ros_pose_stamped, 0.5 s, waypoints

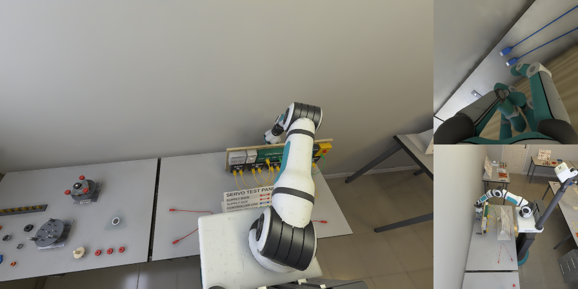R 653 -265 933, 11 10 -99, -98 20 -9, 33, tips 0 33 86, 27 -9 147, -7 -10 125, -16 23 146, 19 6 101. Base. Camera 17 174 1875, 59 -9 -80, -14 -99 0
pose: {position: {x: 0.6531, y: -0.2653, z: 0.9327}, orientation: {x: -0.634, y: 0.770, z: 0.002, w: 0.073}}
gripper: {position: 0.0329}
thumb: {thumb_x: 0.0000, thumb_y: 0.0329, thumb_z: 0.0856}
index: {index_x: 0.0274, index_y: -0.0091, index_z: 0.1465}
middle: {middle_x: -0.0073, middle_y: -0.0101, middle_z: 0.1245}
ring: {ring_x: -0.0165, ring_y: 0.0226, ring_z: 0.1464}
little: {little_x: 0.0185, little_y: 0.0062, little_z: 0.1007}
base: {forward: 0.0000, left: 0.0000, turn_left: 0.000}

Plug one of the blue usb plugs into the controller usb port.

pose: {position: {x: 0.6525, y: -0.2633, z: 0.8602}, orientation: {x: -0.634, y: 0.769, z: 0.000, w: 0.074}}
gripper: {position: 0.0383}
thumb: {thumb_x: 0.0000, thumb_y: 0.0280, thumb_z: 0.0999}
index: {index_x: 0.0274, index_y: -0.0089, index_z: 0.1473}
middle: {middle_x: -0.0165, middle_y: -0.0195, middle_z: 0.1054}
ring: {ring_x: -0.0169, ring_y: 0.0229, ring_z: 0.1471}
little: {little_x: 0.0205, little_y: 0.0072, little_z: 0.0905}
